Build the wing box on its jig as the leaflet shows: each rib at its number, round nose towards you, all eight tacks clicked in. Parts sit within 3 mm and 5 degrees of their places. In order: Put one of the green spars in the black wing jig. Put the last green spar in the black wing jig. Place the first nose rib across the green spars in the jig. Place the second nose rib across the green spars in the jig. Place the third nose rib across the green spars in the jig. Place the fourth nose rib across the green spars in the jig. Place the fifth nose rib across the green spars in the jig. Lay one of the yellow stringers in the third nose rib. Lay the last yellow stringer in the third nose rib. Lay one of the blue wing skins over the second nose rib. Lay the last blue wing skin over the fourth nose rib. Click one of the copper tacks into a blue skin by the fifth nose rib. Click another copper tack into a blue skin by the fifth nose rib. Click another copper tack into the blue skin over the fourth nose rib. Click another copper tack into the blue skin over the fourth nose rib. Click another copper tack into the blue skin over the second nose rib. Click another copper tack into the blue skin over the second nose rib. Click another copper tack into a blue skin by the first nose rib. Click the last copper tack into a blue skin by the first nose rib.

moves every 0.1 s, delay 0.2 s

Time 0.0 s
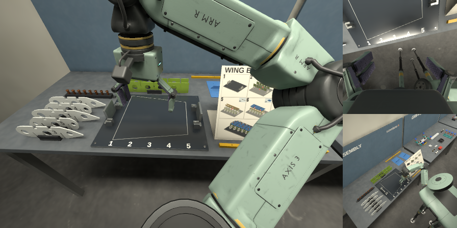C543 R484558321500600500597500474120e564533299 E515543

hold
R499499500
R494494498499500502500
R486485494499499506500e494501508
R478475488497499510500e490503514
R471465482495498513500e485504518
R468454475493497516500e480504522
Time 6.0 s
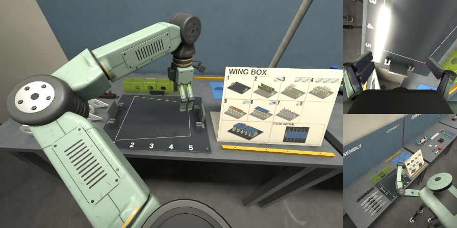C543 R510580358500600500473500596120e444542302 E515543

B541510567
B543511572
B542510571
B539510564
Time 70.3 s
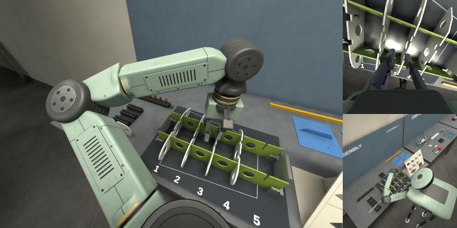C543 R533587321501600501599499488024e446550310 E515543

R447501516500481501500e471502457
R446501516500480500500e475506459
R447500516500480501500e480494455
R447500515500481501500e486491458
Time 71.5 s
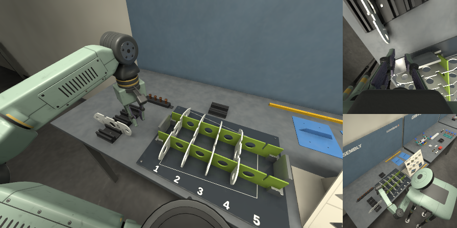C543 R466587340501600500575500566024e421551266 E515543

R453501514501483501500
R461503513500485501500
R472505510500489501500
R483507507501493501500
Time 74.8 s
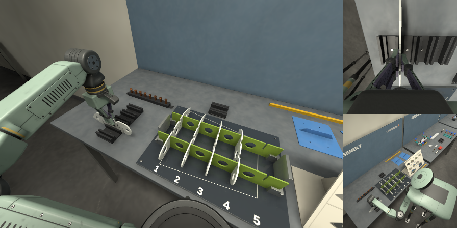C543 R436599349500600500544500590004e419557263 E515543

R503461499500501500500
R507463498500503501500
R522476493500507501500
R539488488500512500500
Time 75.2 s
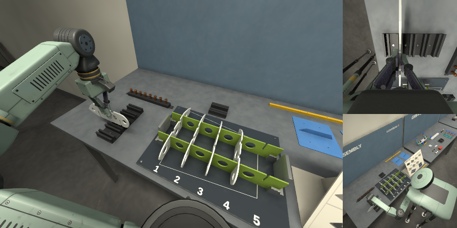C543 R436585349500600500545500589004e421550264 E515543

R550496484500516500500
R553499483499517499500
R554500482499517499500
R554500483500517499500e503496507
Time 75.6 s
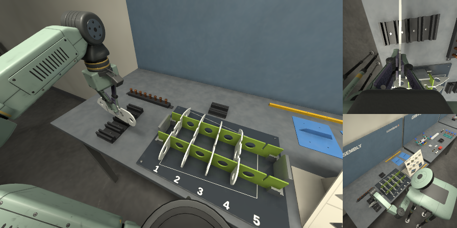C543 R450578345499600501558500581004e423546264 E515543

R554500483500517499500e504495510
R553501483499517499500e506494514
R554501482499517499500
R553500483499517499500
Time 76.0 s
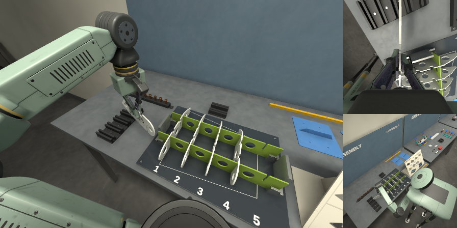C543 R472578338499600501576500565004e424545267 E515543

R554499483500517499500
R553500483500517499500e513498532
R554500482500517499500e516499537
R553500483499517499500e520500541
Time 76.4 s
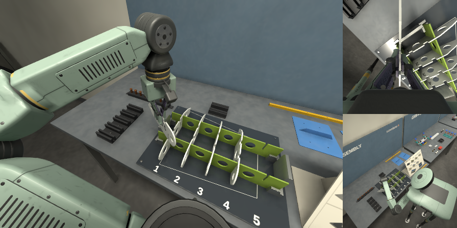C543 R494578331500600500590500544004e428542276 E515543

R554500483499517500500
R553501484500517500500
R553500483500517499500
R553500483500517499500e537495539
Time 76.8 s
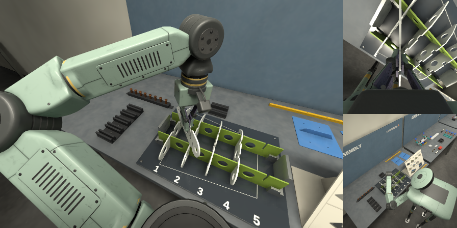C543 R517578323499600500598501521004e436540292 E515543

R554500483500517499500e543500544
R555500483500517499500
R553500484500517499500e550500537
R552500484500517499500e554505535
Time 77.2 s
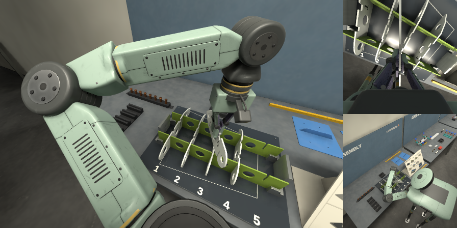C543 R539578316499600500600501496004e452537308 E515543

R553500484500516499500e556502529
R549500484500515499500e553497520
R543500486500514499500e550506520
R535502489500512499500e543512517
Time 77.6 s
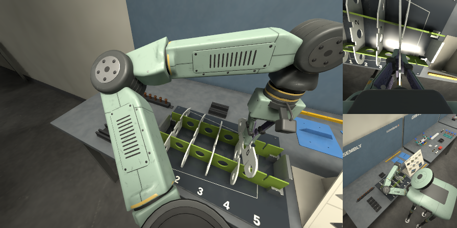C543 R561578309499600500596501472003e474537322 E515543

R524505493500507499500
R514505496500504500500
R506503498
hold
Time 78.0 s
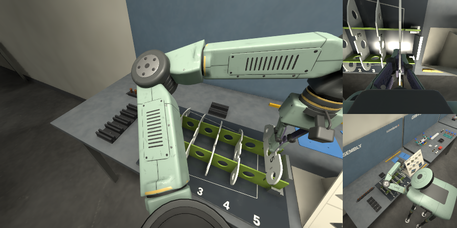C543 R576579304500600500590500457003e492540328 E515543

R500500500500500499500
hold
R499501500
R499509501
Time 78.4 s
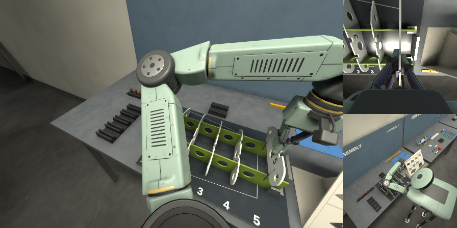C543 R578580303500600500590500455003e494540329 E515543

R499517501
R500522500
R500524500
R500523500
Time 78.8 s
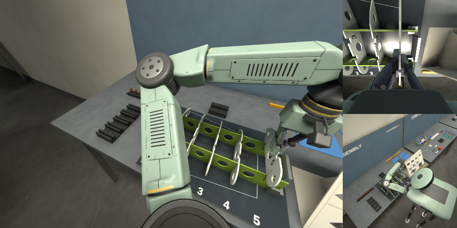C543 R577584304500600500590500455003e493542329 E515543

R500519500
R500518500
R500517500
R500515500
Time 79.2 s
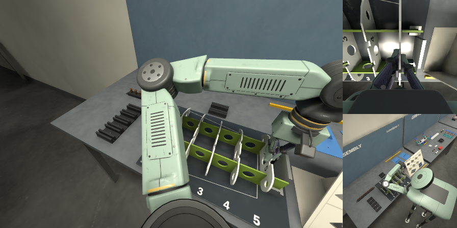C543 R578593304500600500590500455003e492546331 E515543

R500512501
R500508501
hold
hold
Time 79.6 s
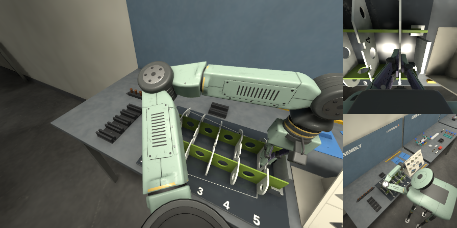C543 R578598304501600501589500455003e493548332 E515543

E492501
E468505
E435511
E406516
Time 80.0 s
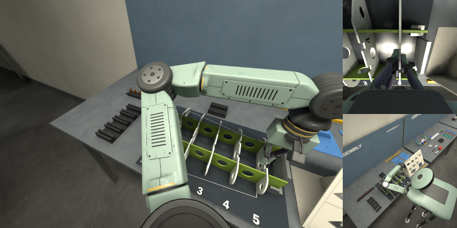C543 R577598305501600501590500457003e491548332 E514543

E394518
E404516
E431511
hold
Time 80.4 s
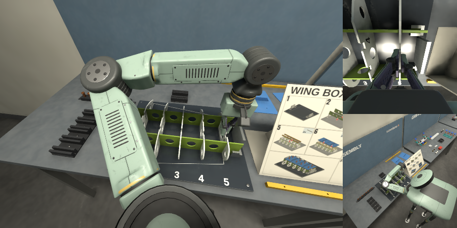C547 R545597328501600501600500492003e455547323 E493547

hold
hold
hold
hold
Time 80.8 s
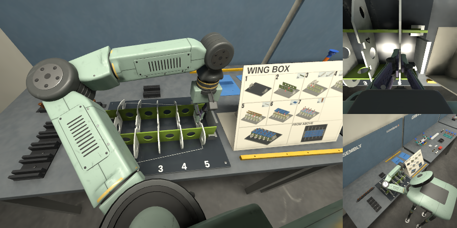C548 R527596335500600501599500510003e440546313 E483549

hold
R499504501
R499501501499500500518
R499500501
hold
R500499500
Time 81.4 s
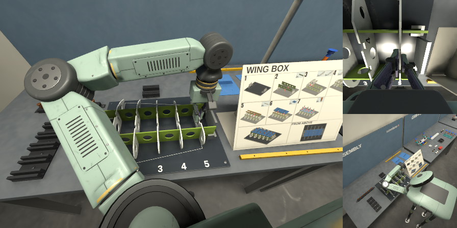C548 R527596335500600501599500510008e439546313 E483549

hold
hold
R500499500
R500491500
R501483499
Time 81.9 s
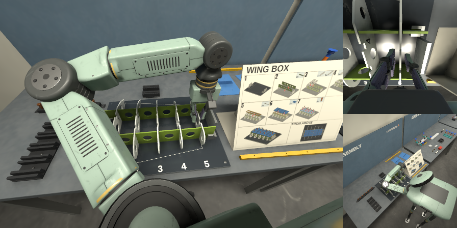C548 R527596335500600500599500510024e440546313 E483549

R507476492500496500500
R514475482500491500503
R522483473500486501500e518488508
R528494466500483501500e522492513
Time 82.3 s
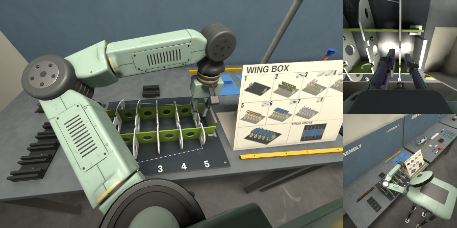C548 R528590333500600500599500512024e441543312 E483549

R531501462499482500500e525499518
R530501462500481500500e528501519
R531502464500481499500e532502520
R532502468500481499500e536502520
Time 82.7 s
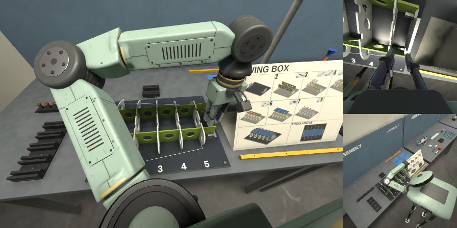C548 R538586320499600500594500534027e449539316 E483549

R535503471499481499500e541499518
R537504476499481500500e545502519
R540506482500481500500e549506519
R542507487500481499500e549507516
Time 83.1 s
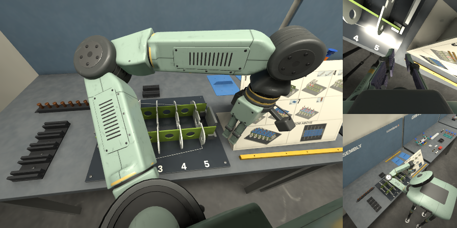C548 R552586306500600501581500558027e464539325 E483549

R544508493500481499500e549510513
R546508498500481499500e547506508
R548510502500481499500e545502503
R548509505500481499500e546509503
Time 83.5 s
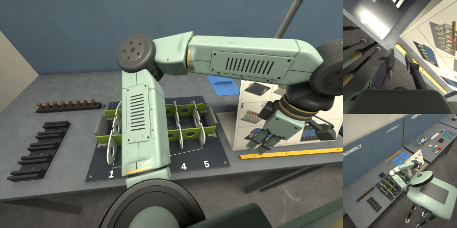C548 R569589301500600500562500578027e485541331 E483549

R548509506500481499500e545511502
R548510506500481499500e543505497
R549510505501481499500e542499492
R549510505501481499500e542500490
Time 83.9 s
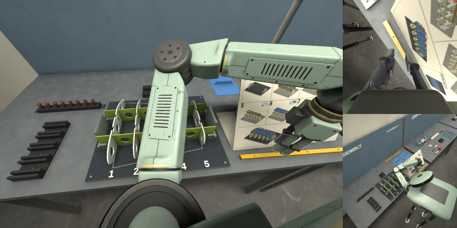C548 R589593302499600499539501592027e505544332 E483549

R548510506501481499500e541502489
R546510506501482499500
R539510505501485499500
R531510505501488499500
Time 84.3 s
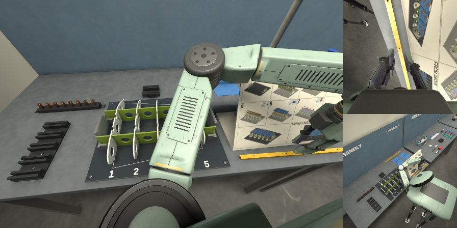C548 R609597303499600500512501599027e523545329 E483549

R521510504500491499500
R512508503500495499500
R505505502
hold
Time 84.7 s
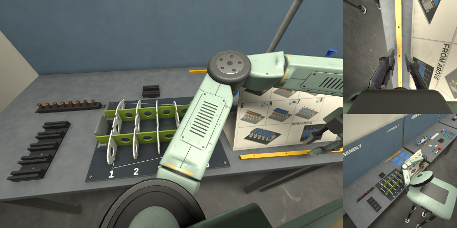C548 R623602305499600500494500600027e535547324 E483549

R500500501
hold
R500501500
R501505499
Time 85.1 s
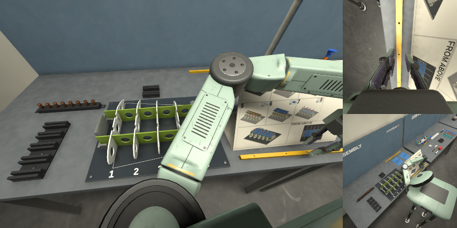C548 R624603305500600500492500600027e536548324 E483549

R502510499
R503515499
R502517499
R500514499
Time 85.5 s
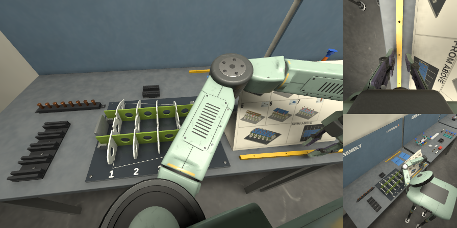C548 R625606305500600500492500600027e536549324 E483549

R500510500
hold
hold
hold
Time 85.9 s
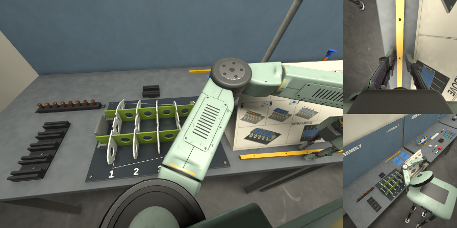C548 R625611305500600500492500600027e537551325 E483549

R500500500500500500473
hold
hold
hold
hold
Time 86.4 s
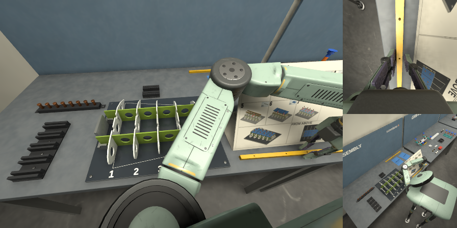C548 R625611305500600500492500600017e537552325 E483549

hold
hold
hold
R500495500
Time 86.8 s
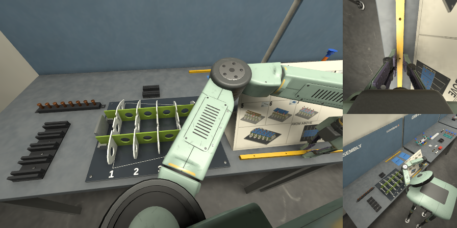C548 R625611305500600500492500600014e537552325 E483549

R500486500
R500474500
R500464499
R496461498
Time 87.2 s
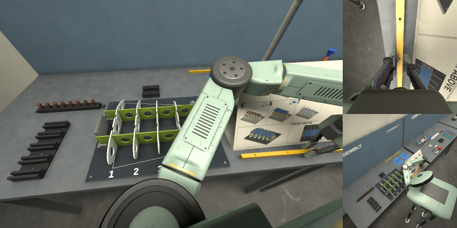C548 R625608305500600500492500600013e537550325 E483549

R489459498
R476465496
R463475494e471492510
R454485492e464503516
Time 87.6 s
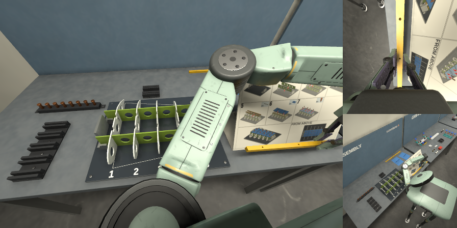C548 R622591304500600500492500600013e535543323 E483549

R448493492e458504517
R445498491e454501514
R443500490
R443501490
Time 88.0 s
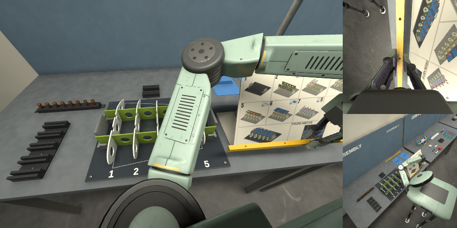C548 R602586301501600501492500600013e520541328 E483549

R445500491499499501500
R444500491
R444500490
R444500490e453509500
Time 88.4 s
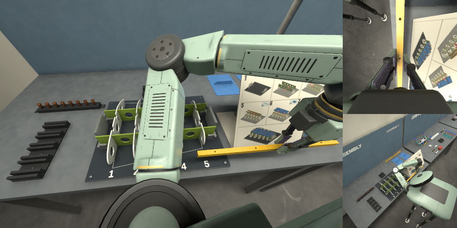C548 R579586297502600500492500600013e499541332 E483549

R443500490e451509496
R444500492e447505490
R443500495500499502500e444509488
R443500501e443514484
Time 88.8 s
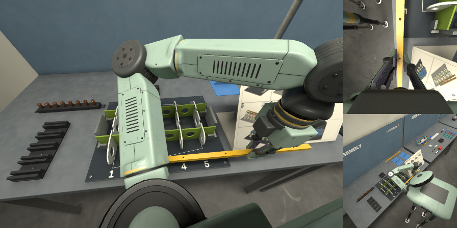C548 R556586293502600500492500600013e478544331 E483549

R444500508e435510473
R446500516e432508463
R449500523e434505454
R454500530499499501500e441500448
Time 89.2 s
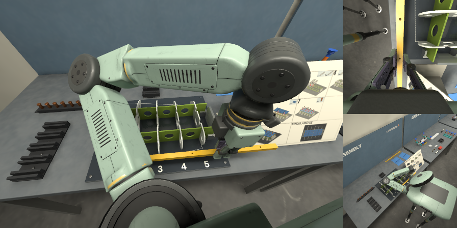C548 R533586294501600501491499600013e453548323 E483549

R458499536e453495448
R460499540e463495452
R462500540e473496460
R465501537e481492464
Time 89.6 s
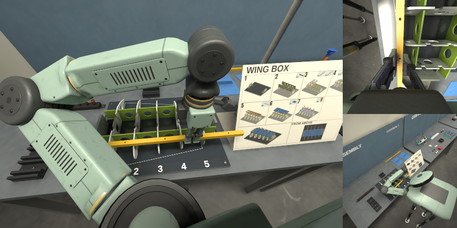C548 R514586308501600500490500600013e429549303 E483549

R470502532e486496474
R479504522e492503487
R487506514e494507495
R493506508e497505498
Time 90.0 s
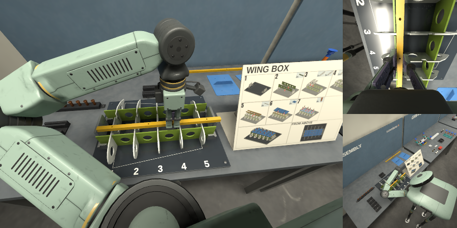C548 R500587321500600500490500600013e420548289 E483549

hold
hold
hold
R501504500
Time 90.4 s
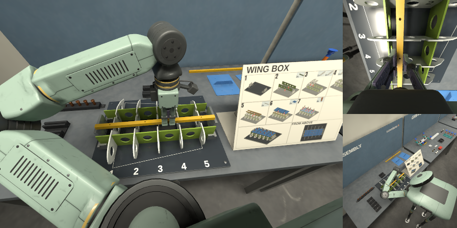C548 R498588324500600500490500599013e418550288 E483549

R501509500
R501511500
R500509500
R500507500
R500506500
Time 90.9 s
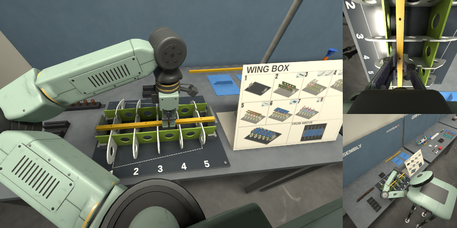C548 R498591324500600500490500599013e418551288 E483549

R500504500
hold
hold
R500501500500500500510
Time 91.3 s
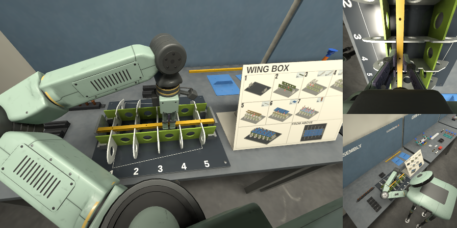C548 R498594324500600500490500599013e418553288 E483549

R500501500500500500508
hold
hold
R500497500
R500492500
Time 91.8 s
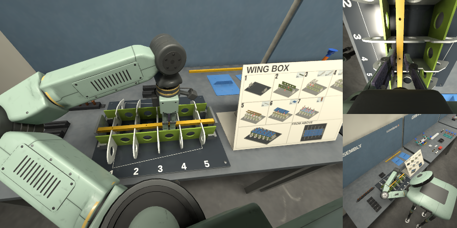C548 R498594324500600500490500599022e418553288 E483549

R500486500
R500482500
R500482500
R500487500
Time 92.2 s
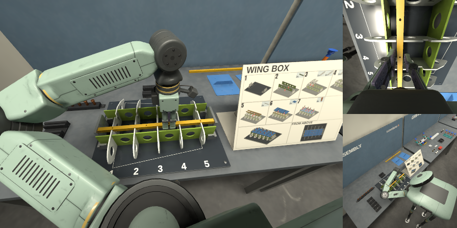C548 R498591324500600500490500599022e418551288 E483549

R500492500
R500497500
hold
hold
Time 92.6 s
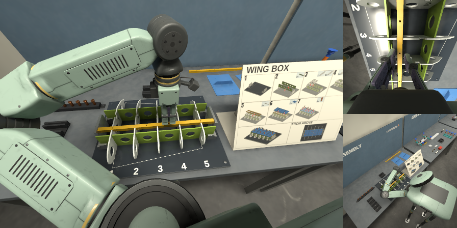C548 R498585324500600500490500599022e419548288 E483549

R500498500e500498500
R500491500e500491500
R500484500e500484500
R500481500e499481500
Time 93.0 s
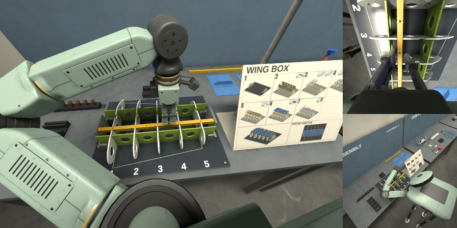C548 R498585324500600500490500599022e419549288 E483549

R500485500e499484500
hold
R500499500
hold
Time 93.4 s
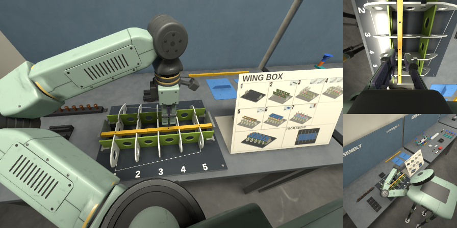C548 R498586324500600500490500599022e419549288 E483549

hold
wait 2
B503496500
B509489500
B516480500
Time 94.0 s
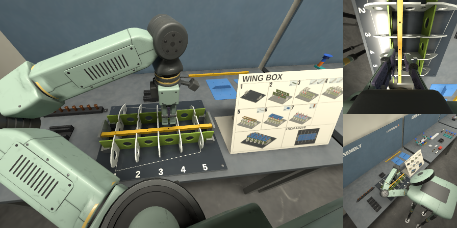C548 R498586324500600500490500599022e419549288 E483549

B522472500
B526466501
B529463501
B531461501
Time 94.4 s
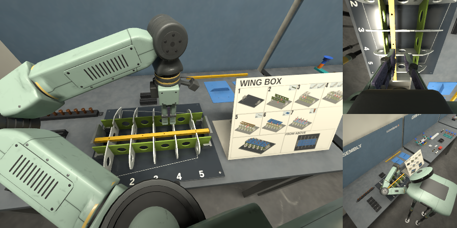C548 R498586324500600500490500599022e419549288 E483549

B531462500
B529463500
B527466500
B522471500
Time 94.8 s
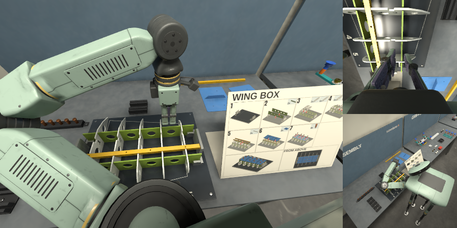C548 R498586324500600500490500599022e419549288 E483549

B518478500
B511486501
hold
hold
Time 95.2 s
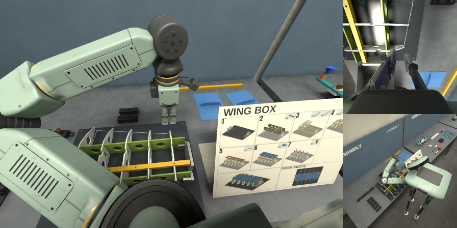C548 R498586324500600500490500599022e419549288 E483549

hold
R505502508500500500505 B501499500
R511505519501500500500
R518508532
